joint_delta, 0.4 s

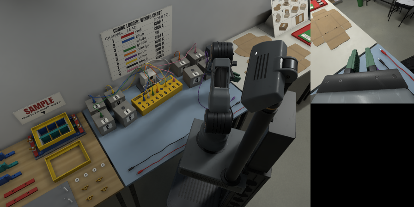R joints 76 46 106 -81 67 -36, 3 -478 148, -86 -28 -42, -34 94 8, 19. Torso joints 549. Base. Camera 79 667 1242, 24 -57 -78, -94 -34 -4

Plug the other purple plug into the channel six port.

R517472637268457632500 B500500500
